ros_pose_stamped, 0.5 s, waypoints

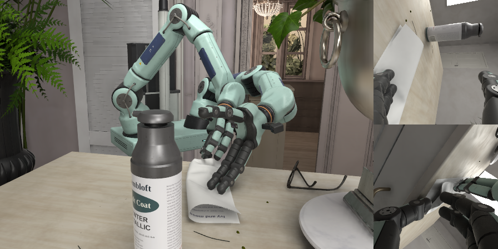R 652 -201 32, 55 -67 -50, 72 6 70, 13, tips 0 -19 177, 15 16 178, -15 17 178. L 802 -302 99, 22 -94 -26, 6 -25 97, 152, tips 0 92 177, 15 -88 179, -15 -88 179. Camera 1300 -670 294, -84 50 -22, 52 86 0
right_pose: {position: {x: 0.6525, y: -0.2009, z: 0.0320}, orientation: {x: 0.685, y: 0.531, z: 0.012, w: 0.498}}
right_gripper: {position: 0.0127}
right_thumb: {thumb_x: 0.0000, thumb_y: -0.0187, thumb_z: 0.1767}
right_index: {index_x: 0.0152, index_y: 0.0164, index_z: 0.1783}
right_middle: {middle_x: -0.0152, middle_y: 0.0167, middle_z: 0.1780}
left_pose: {position: {x: 0.8018, y: -0.3024, z: 0.0992}, orientation: {x: 0.789, y: 0.088, z: 0.069, w: 0.604}}
left_gripper: {position: 0.1523}
left_thumb: {thumb_x: 0.0000, thumb_y: 0.0921, thumb_z: 0.1766}
left_index: {index_x: 0.0152, index_y: -0.0880, index_z: 0.1793}
left_middle: {middle_x: -0.0152, middle_y: -0.0882, middle_z: 0.1787}

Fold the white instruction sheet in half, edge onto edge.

right_pose: {position: {x: 0.6082, y: -0.2121, z: 0.0674}, orientation: {x: 0.553, y: 0.647, z: -0.072, w: 0.519}}
right_gripper: {position: 0.0124}
right_thumb: {thumb_x: 0.0000, thumb_y: -0.0177, thumb_z: 0.1767}
right_index: {index_x: 0.0152, index_y: 0.0162, index_z: 0.1780}
right_middle: {middle_x: -0.0152, middle_y: 0.0172, middle_z: 0.1780}
left_pose: {position: {x: 0.8023, y: -0.3034, z: 0.0944}, orientation: {x: 0.788, y: 0.088, z: 0.068, w: 0.605}}
left_thumb: {thumb_x: 0.0000, thumb_y: 0.0922, thumb_z: 0.1766}
left_index: {index_x: 0.0152, index_y: -0.0964, index_z: 0.1751}
left_middle: {middle_x: -0.0152, middle_y: -0.0972, middle_z: 0.1754}
